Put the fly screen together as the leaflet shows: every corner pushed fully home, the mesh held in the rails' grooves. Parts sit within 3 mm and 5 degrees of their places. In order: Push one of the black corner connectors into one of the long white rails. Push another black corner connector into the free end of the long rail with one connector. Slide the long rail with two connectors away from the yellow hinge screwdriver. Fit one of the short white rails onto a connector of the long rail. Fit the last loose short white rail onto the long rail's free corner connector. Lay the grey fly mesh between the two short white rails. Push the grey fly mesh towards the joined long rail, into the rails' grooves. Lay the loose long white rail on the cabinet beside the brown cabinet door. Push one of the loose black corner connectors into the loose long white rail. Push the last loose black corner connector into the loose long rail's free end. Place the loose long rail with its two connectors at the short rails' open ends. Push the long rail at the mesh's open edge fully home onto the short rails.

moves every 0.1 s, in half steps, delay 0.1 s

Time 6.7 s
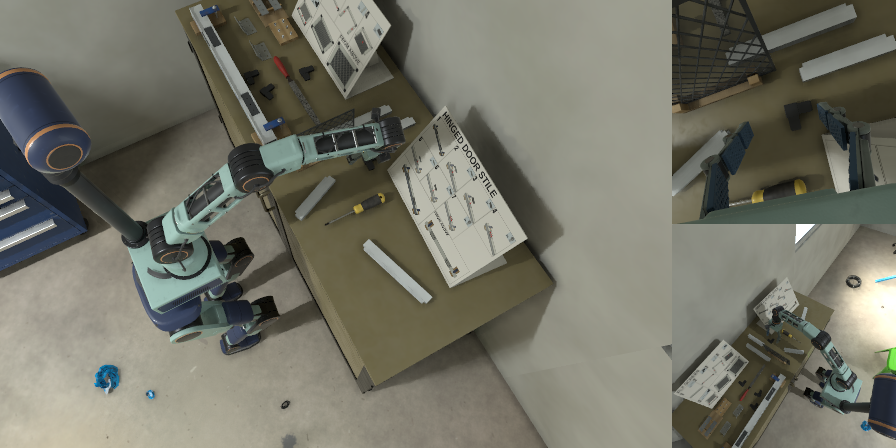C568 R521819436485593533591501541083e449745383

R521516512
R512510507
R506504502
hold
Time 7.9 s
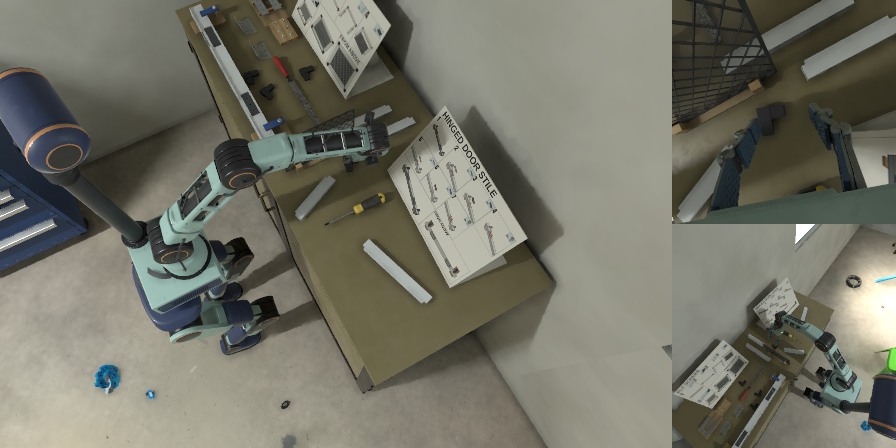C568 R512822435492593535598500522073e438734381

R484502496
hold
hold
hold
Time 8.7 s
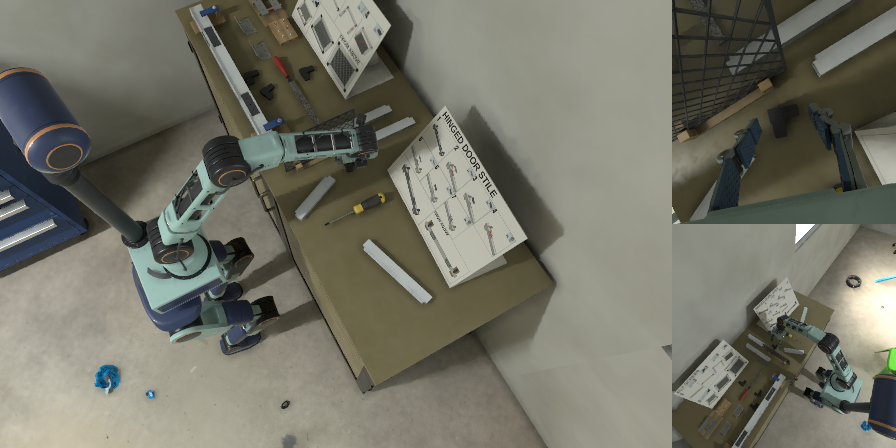C568 R508826437493593536598500520073e436732381

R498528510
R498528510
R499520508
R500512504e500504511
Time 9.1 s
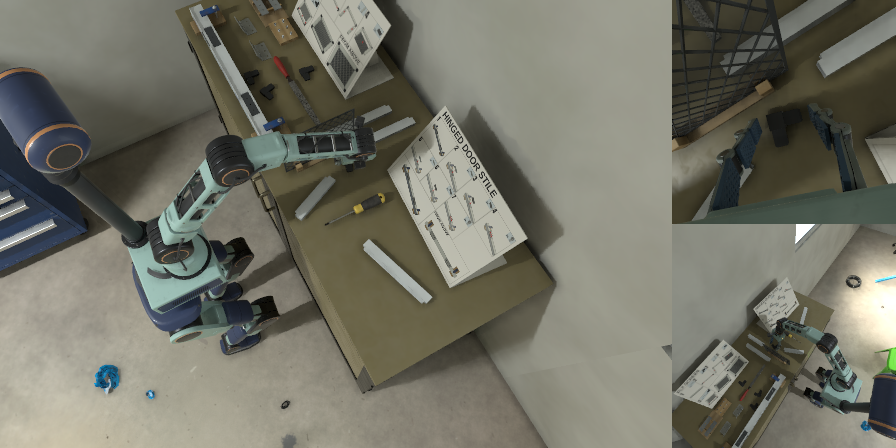C568 R508832439493593536598500520073e437734382

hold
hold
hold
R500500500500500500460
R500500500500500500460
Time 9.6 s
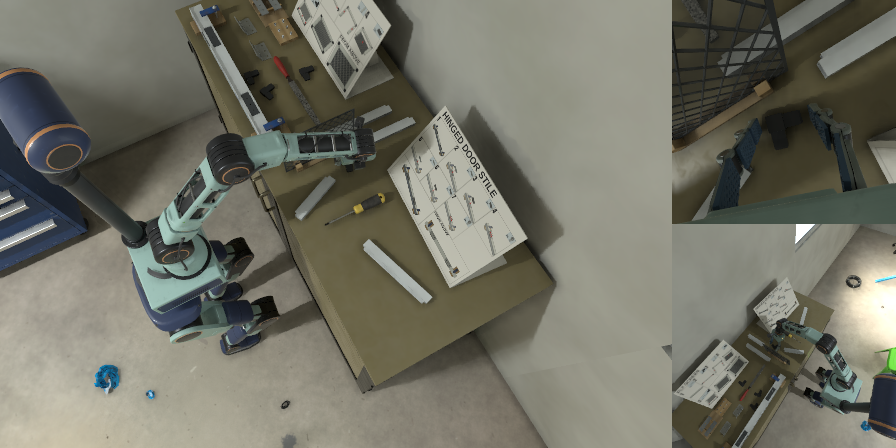C568 R508832439493593536598500520073e437734383

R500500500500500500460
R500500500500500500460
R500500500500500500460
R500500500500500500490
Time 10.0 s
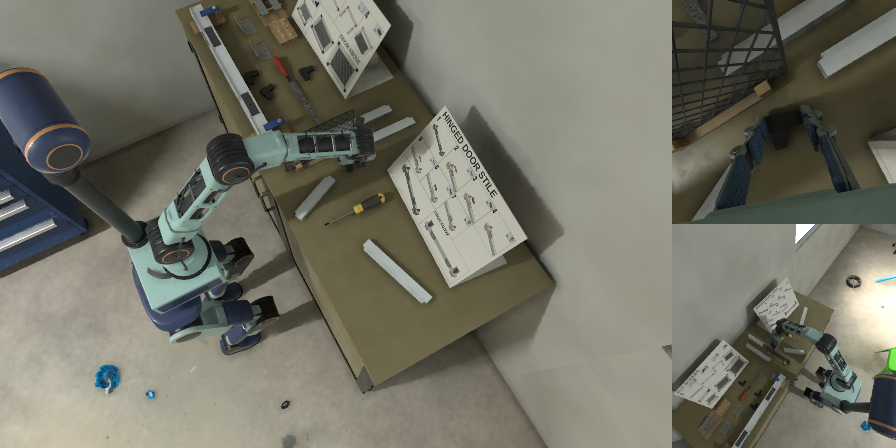C568 R508832439493593536598500520050e437734383

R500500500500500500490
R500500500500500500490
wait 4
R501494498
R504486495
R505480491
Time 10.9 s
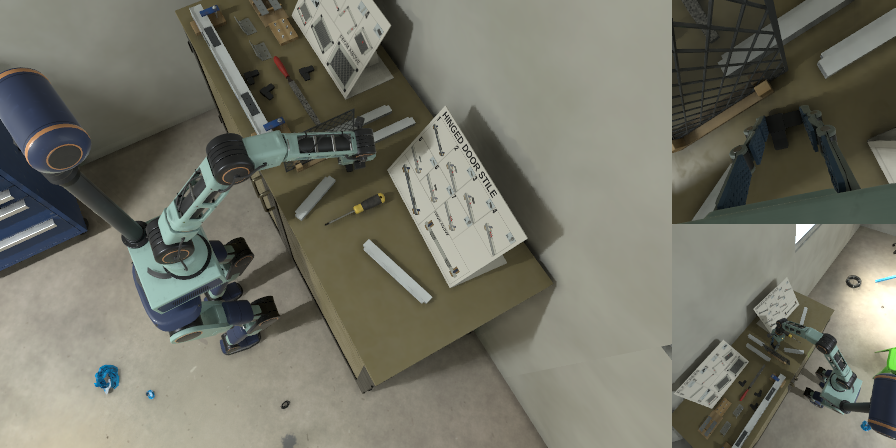C568 R508831439493593536598500520049e437734383

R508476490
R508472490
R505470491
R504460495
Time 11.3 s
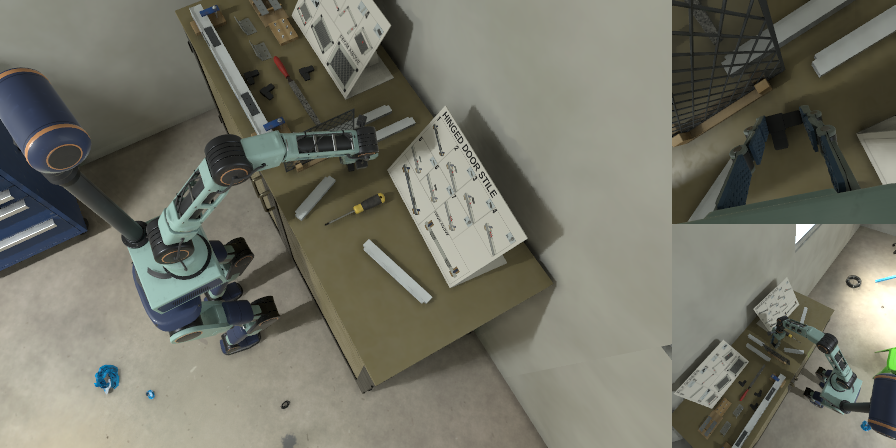C568 R509826436493593536598500520049e436733382

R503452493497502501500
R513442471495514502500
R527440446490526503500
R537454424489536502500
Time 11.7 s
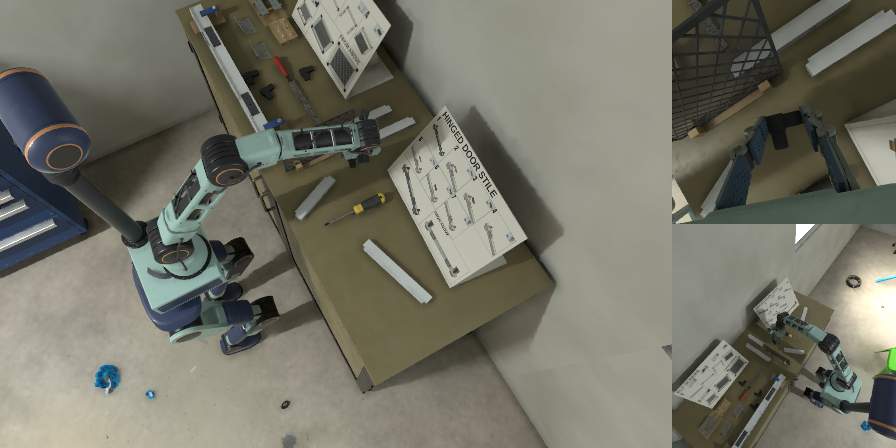C568 R512814432495594533599501513049e434730380

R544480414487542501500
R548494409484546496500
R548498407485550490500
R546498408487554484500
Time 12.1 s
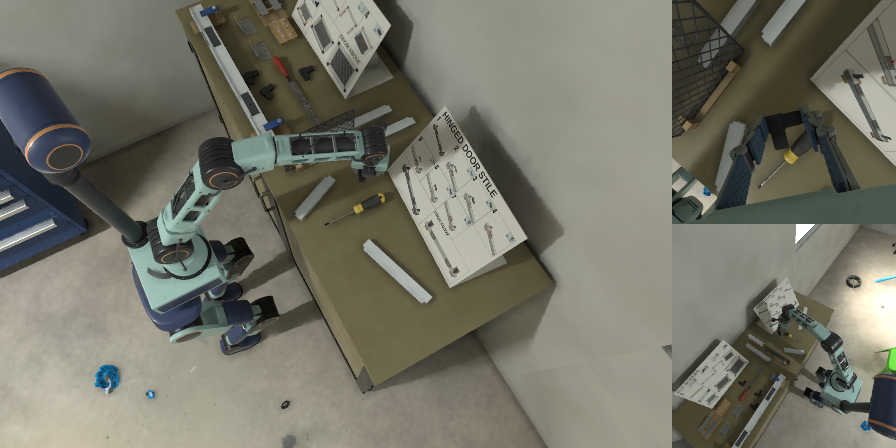C568 R522810412505597523598500480049e432729378

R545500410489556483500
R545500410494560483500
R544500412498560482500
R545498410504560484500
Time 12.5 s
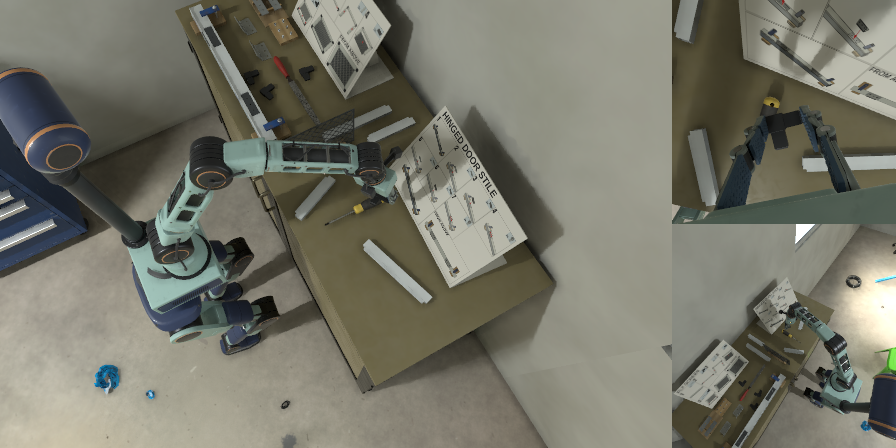C568 R531810392525596511579486440049e428726376

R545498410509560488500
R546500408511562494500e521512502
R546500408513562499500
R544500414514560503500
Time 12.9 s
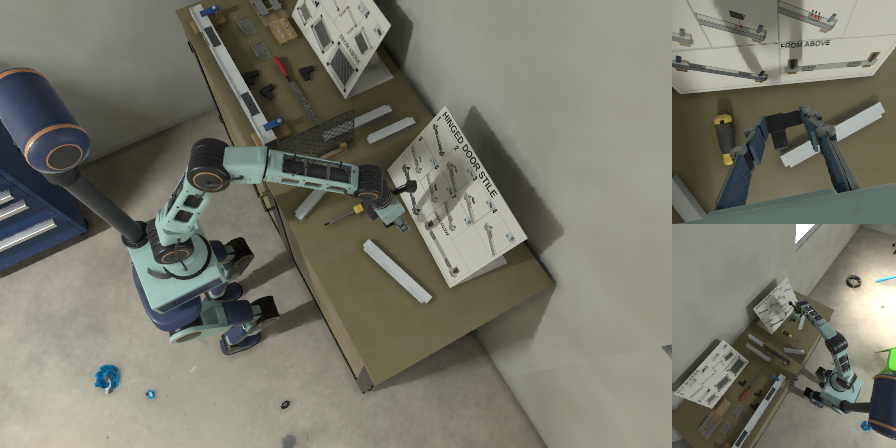C568 R541809373535594503543488410049e432728375

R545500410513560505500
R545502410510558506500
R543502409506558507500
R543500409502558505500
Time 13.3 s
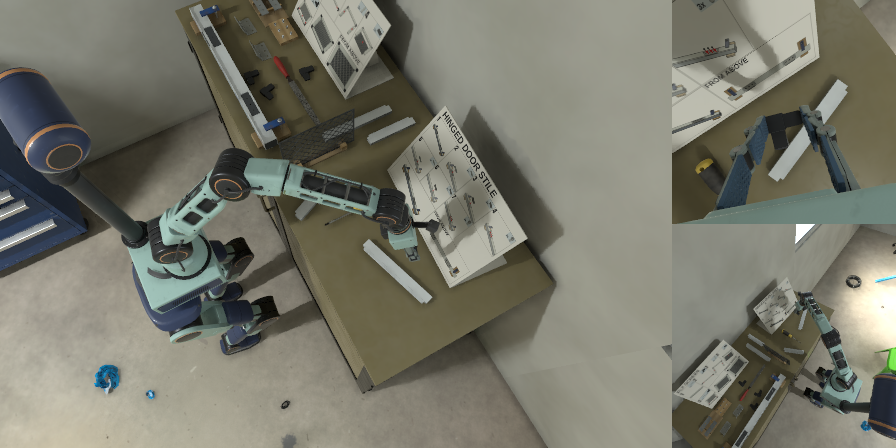C568 R551810353530595497499497400049e446738372

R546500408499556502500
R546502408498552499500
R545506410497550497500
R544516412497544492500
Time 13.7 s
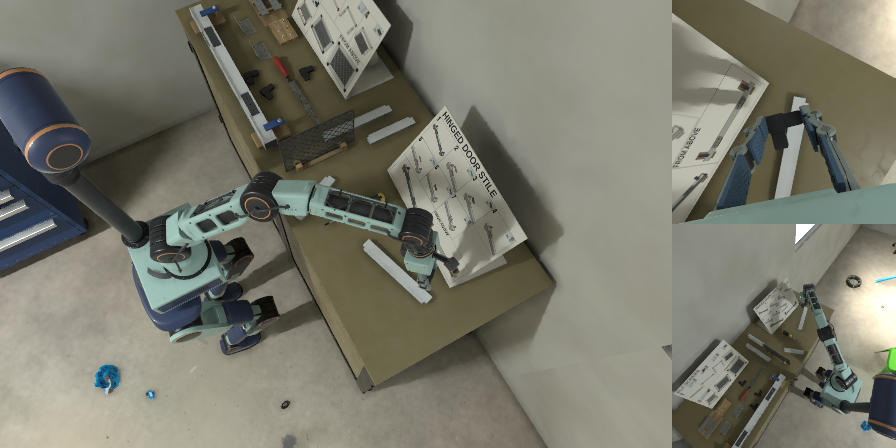C568 R560810332524596485458496410049e461756362

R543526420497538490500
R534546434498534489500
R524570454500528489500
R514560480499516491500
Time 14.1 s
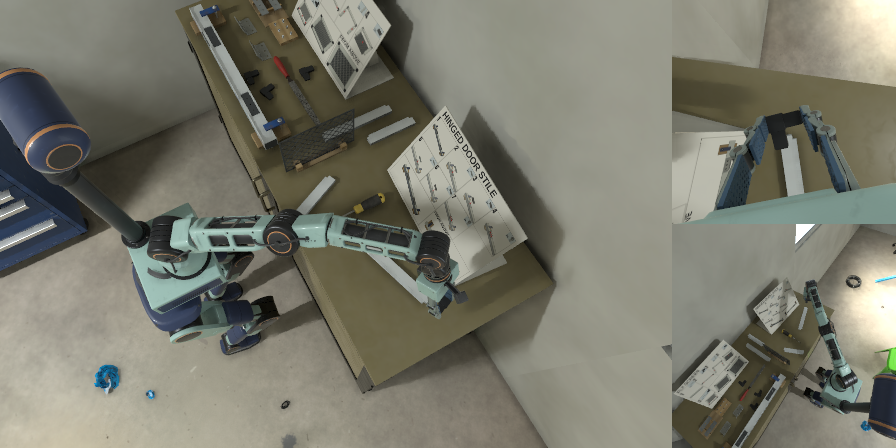C568 R568819316524594477433499425049e467769353

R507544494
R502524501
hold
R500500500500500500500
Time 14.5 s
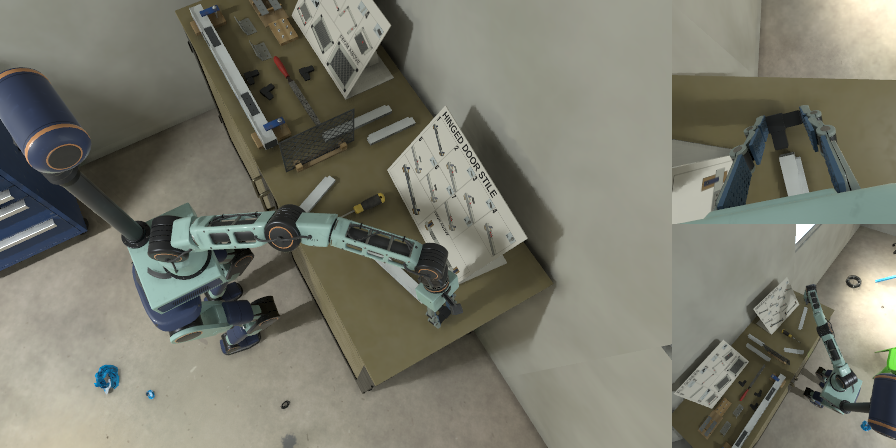C568 R569827315526593475430500429049e467768356

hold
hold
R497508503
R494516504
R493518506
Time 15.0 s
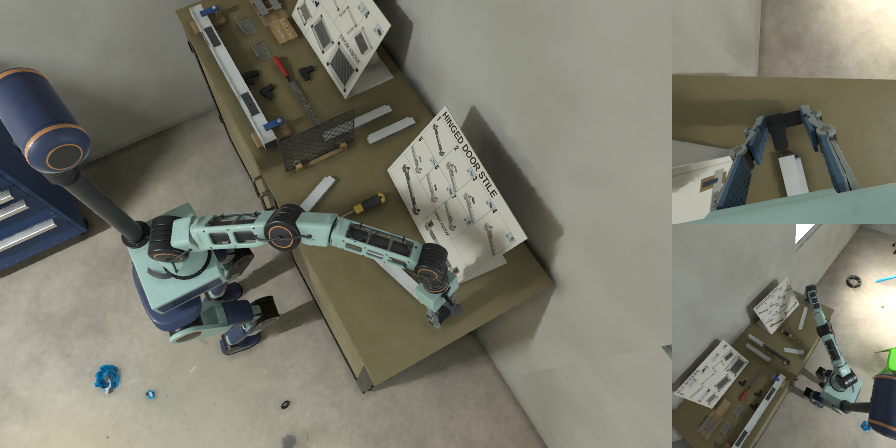C568 R569828315526593475430500429049e466767357

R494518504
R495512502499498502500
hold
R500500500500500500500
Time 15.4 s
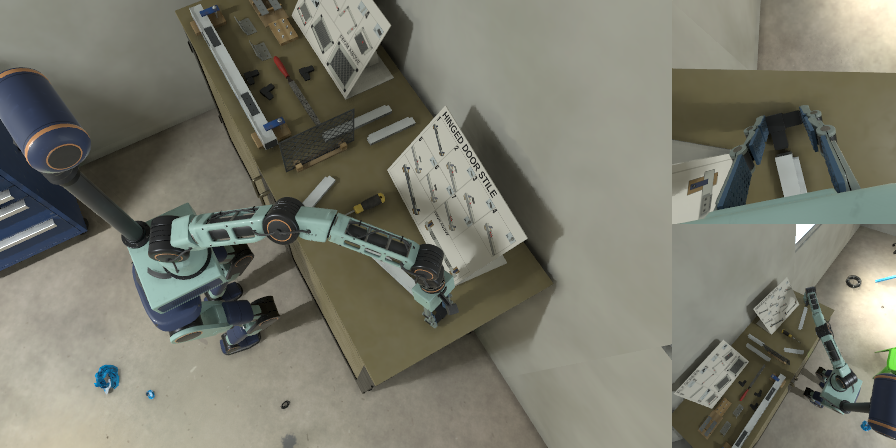C568 R568831316526593475431500428049e466766359

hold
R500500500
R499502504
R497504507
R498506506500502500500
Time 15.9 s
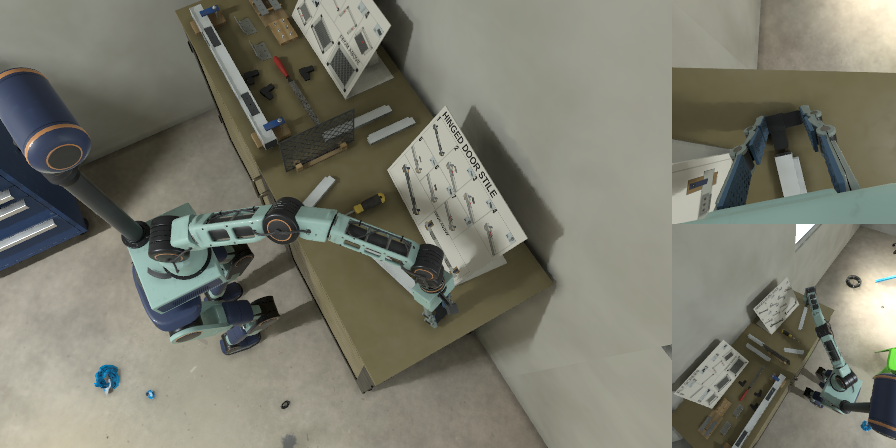C568 R568832316526593475430500428049e466765360

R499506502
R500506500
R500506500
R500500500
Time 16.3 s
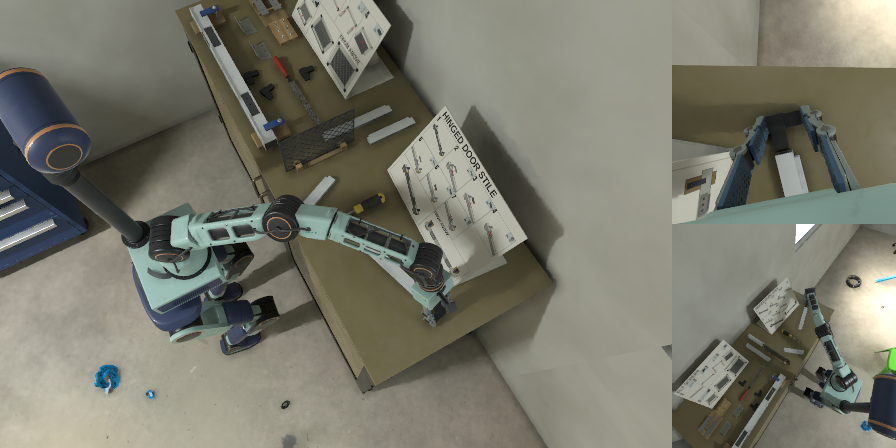C568 R567832317526593475430500429049e466765361

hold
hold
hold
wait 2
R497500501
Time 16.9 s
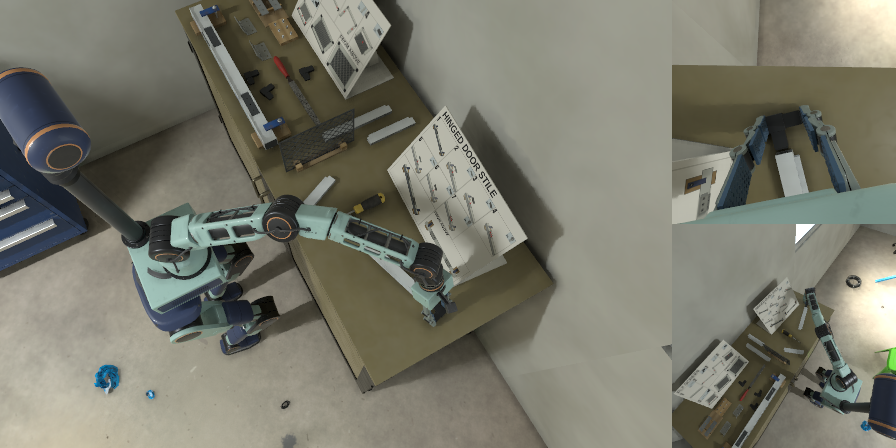C568 R567832317525593475430500429049e466765360

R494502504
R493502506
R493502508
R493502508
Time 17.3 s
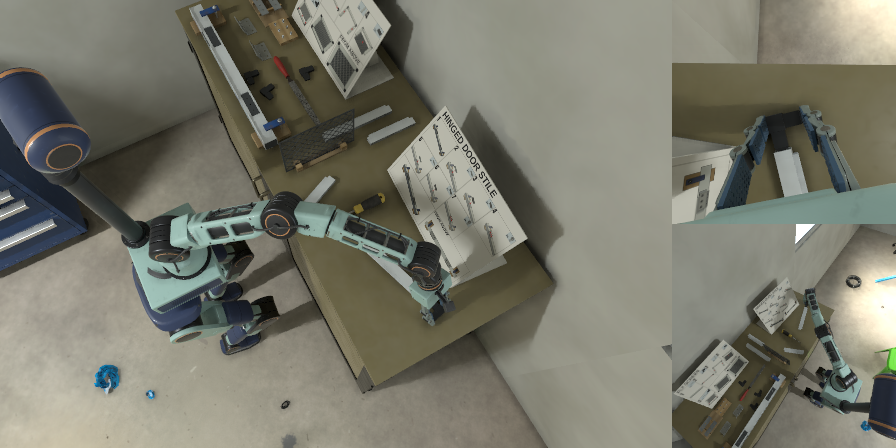C568 R566832318526593475430500429049e465763362

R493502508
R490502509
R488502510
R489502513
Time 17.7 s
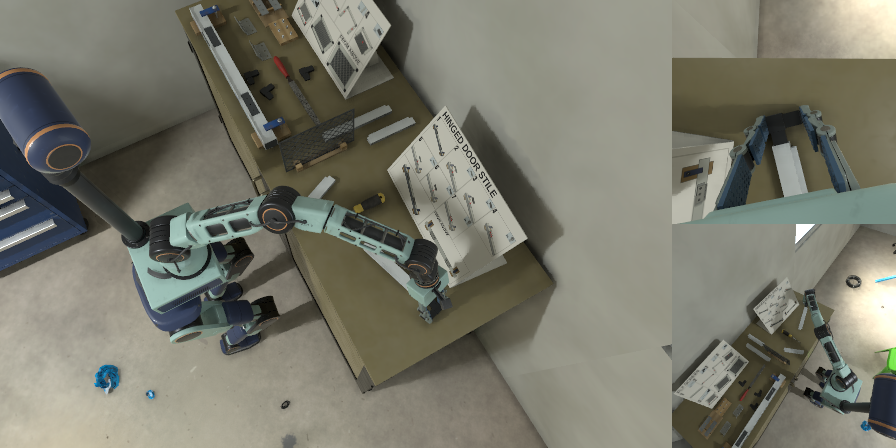C568 R564832320526593475430500429049e463760365

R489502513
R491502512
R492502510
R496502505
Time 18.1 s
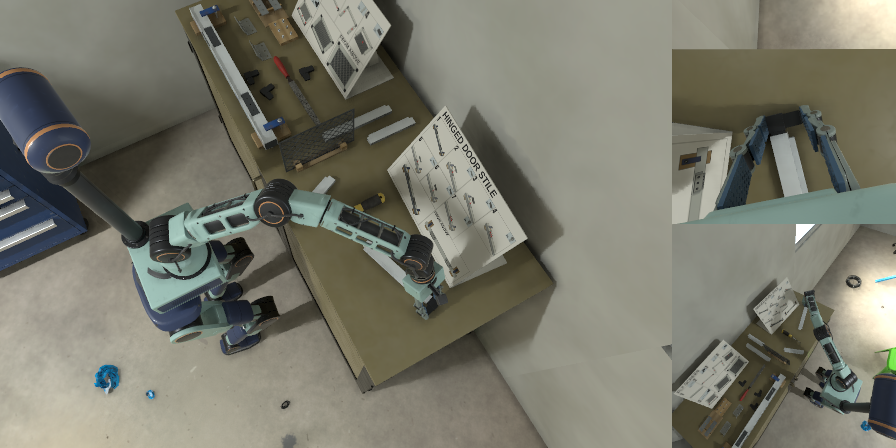C568 R562832322526593475430500429049e461758368

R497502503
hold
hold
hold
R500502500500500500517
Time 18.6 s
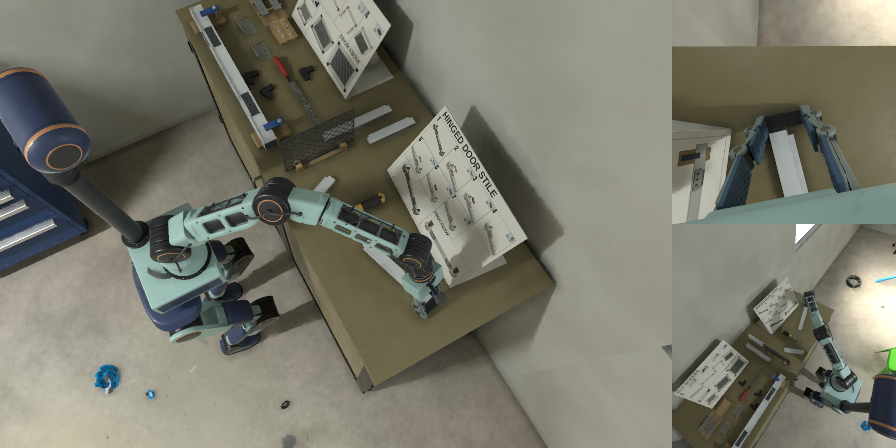C568 R562832322526593475430500429049e461757368

hold
hold
hold
R500498500
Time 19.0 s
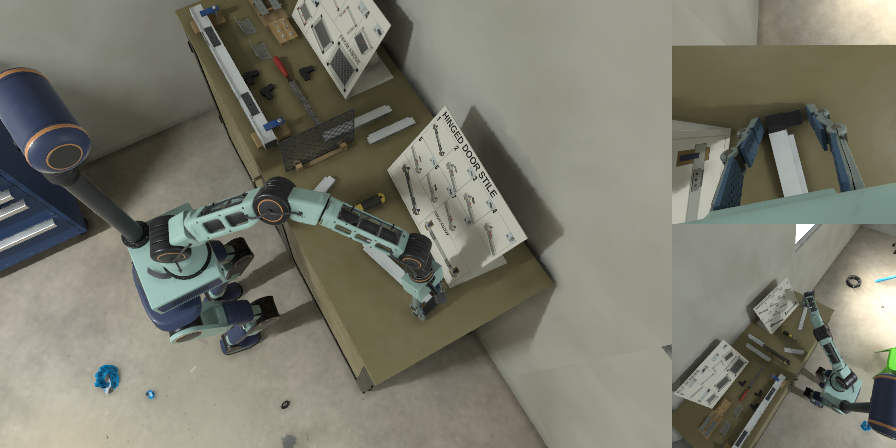C568 R562833322526593475430500429067e461757368

hold
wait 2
R500478500
R498454506500498500506
R485434522500496500500
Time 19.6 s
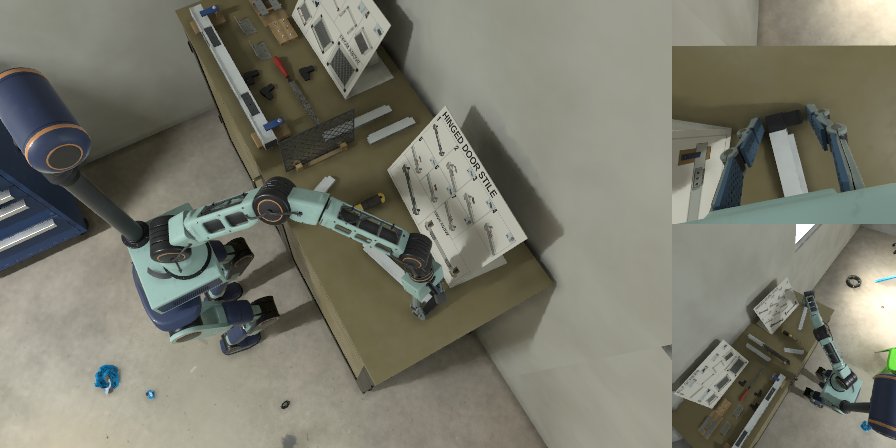C568 R562829323526593475430500429067e460755368

R472428545502494501500
R460436564501492503500
R454448575501490503500
R453458578504488501500
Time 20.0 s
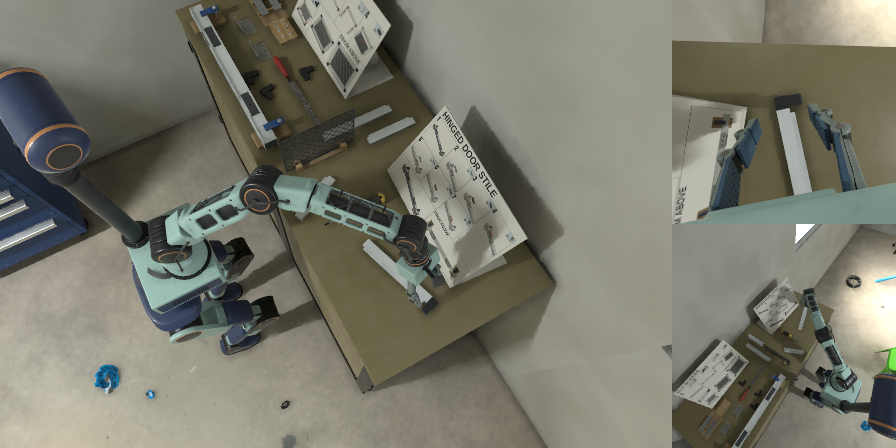C568 R555815334527594477434500425073e450744375

R449462583504488501500
R449466583504488501500
R451468584506486502500
R451468582507486503500
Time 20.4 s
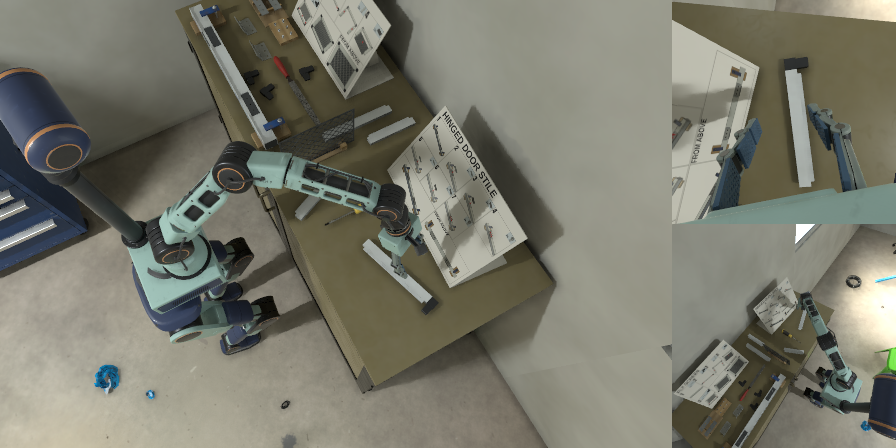C568 R544807352529594482442503419073e436732381

R451468584507484503500
R448468585507484503500e443468510
R449468583508484501500
R451468584508484501500
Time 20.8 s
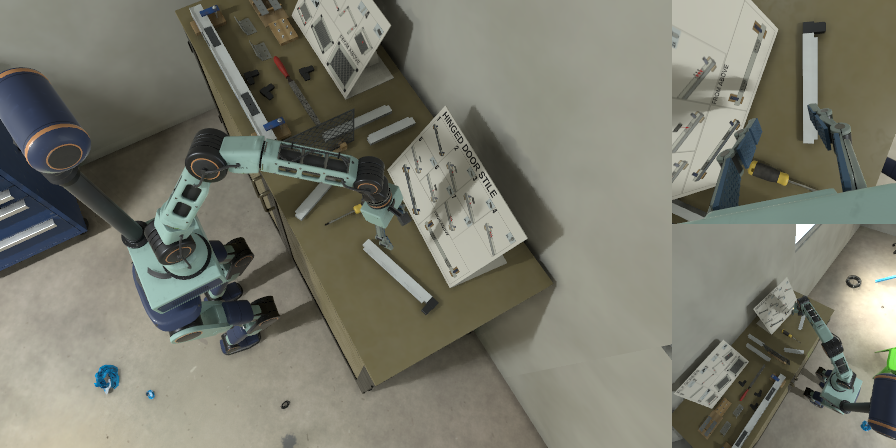C568 R533800370530595491452507412073e423724383

R452466580508482501500
R451466584508482501500
R448466585508482501500
R449468583507482503500
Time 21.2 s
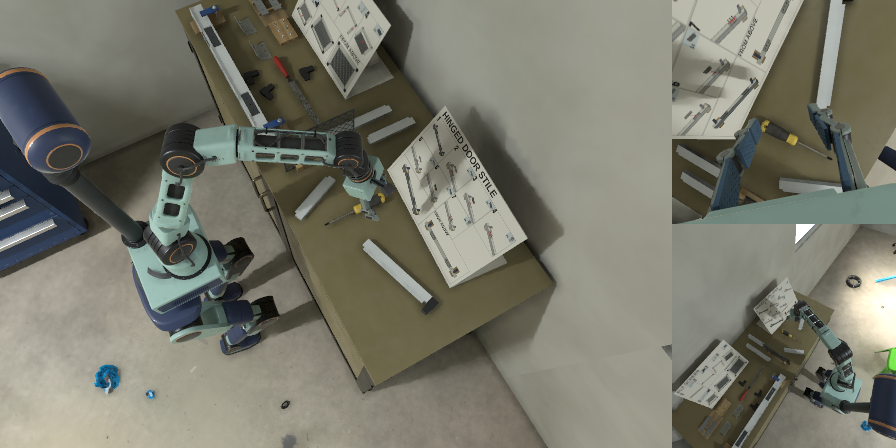C568 R522792389531595500464512407073e411719380

R451468582507482503500
R451468582507480503500
R449468583506480502500
R450470586504480501500
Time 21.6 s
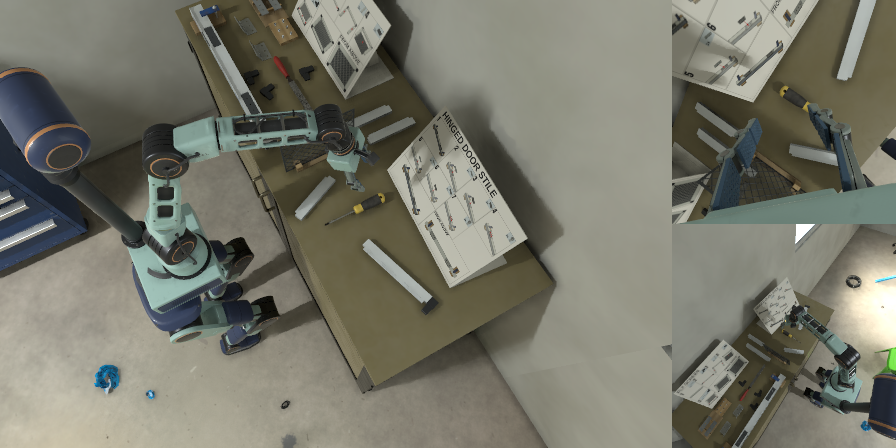C568 R511785407529595510478516404073e405717378

R450474586504482501500
R452478587503482503500
R452480587499482502500
R453486589498482499500
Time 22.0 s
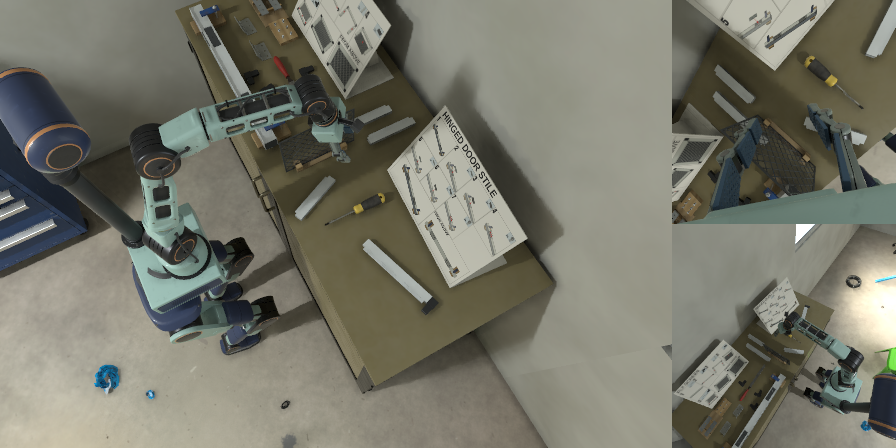C568 R500779426527595515491518402073e401716379

R454490592498482499500
R455494590498482499500
R456500592496482499500
R456506592494484498500e496514544
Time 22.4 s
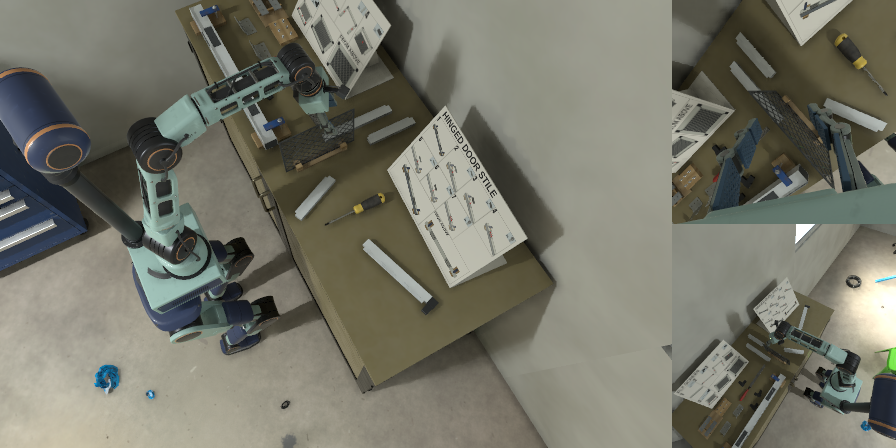C568 R490777446526595516505515401073e401718385

R455512594494484498500
R457518595495484496500
R461524590495484496500
R461534590496484494500
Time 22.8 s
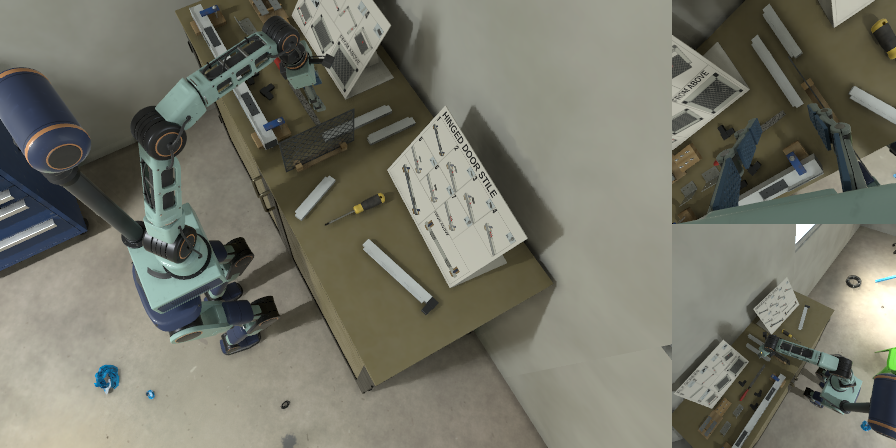C568 R481780467526595515517510402073e401722396

R462540588496486494500
R463544584496486494500
R469550580496486494500
R469552580496486494500
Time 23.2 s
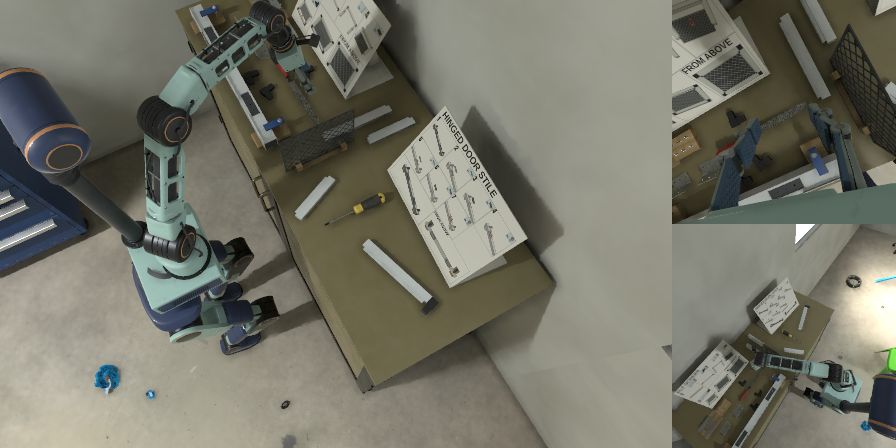C568 R473789486528595513528505404073e401728407

R467554581498488495500
R467554580500488496500
R469554580500488496500
R472558579500488496500
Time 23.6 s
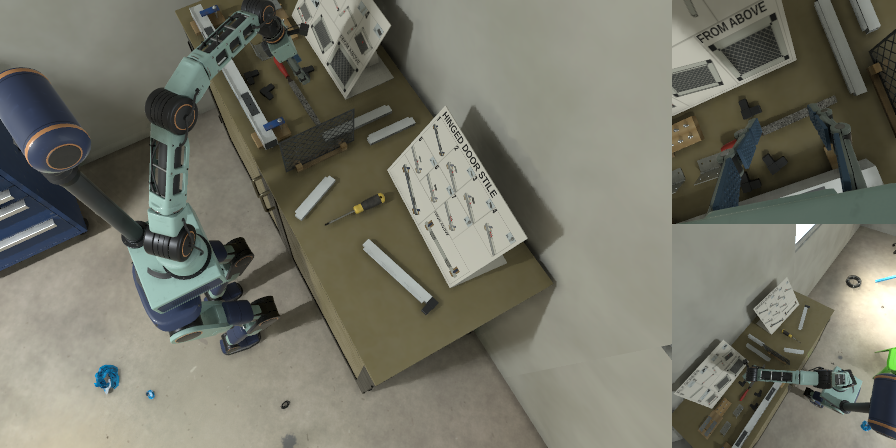C568 R466801504530594514537502407073e400737419

R475564576499490497500
R485570567501492498500
R496572554501492498500
R505556532
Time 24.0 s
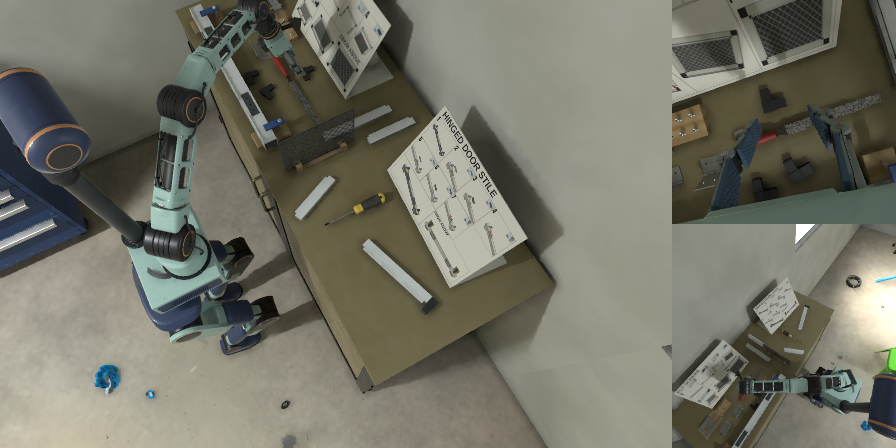C568 R461816519531594515544500410073e402749430

R510538514503498499500
R507516503
hold
hold
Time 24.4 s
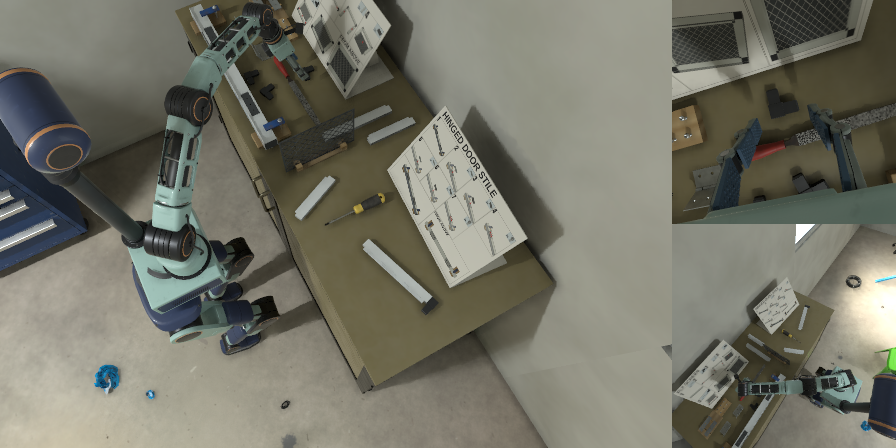C568 R463823522532593516545500411073e403752432

hold
R506522502
R510542506
R512544507
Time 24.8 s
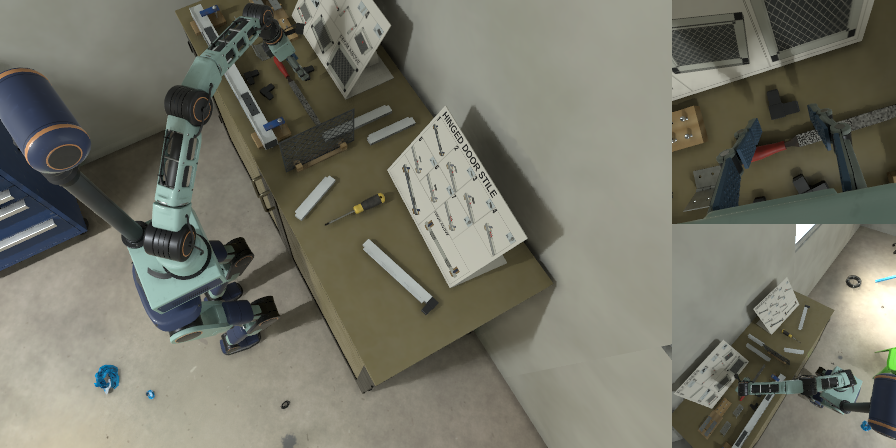C568 R463826523532593516545500411073e404753433

R511530504
R507518503
R504512501
R502506501
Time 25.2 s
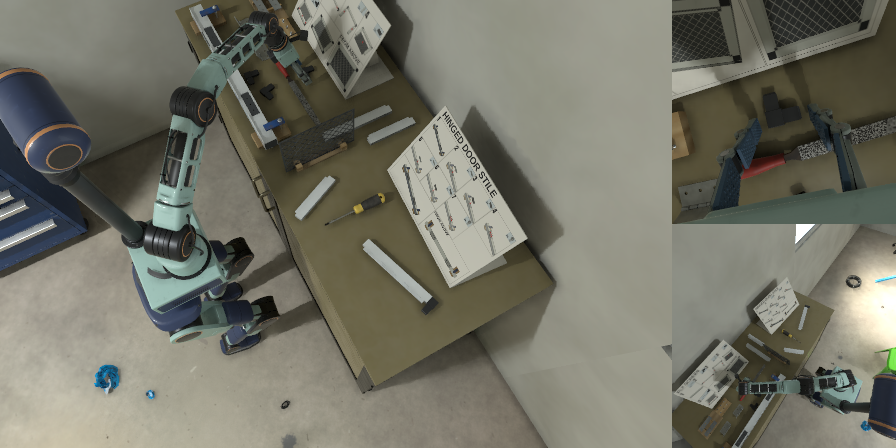C568 R465832524532593516545500411073e405756434

hold
hold
R500500500500500500460
R500500500500500500460
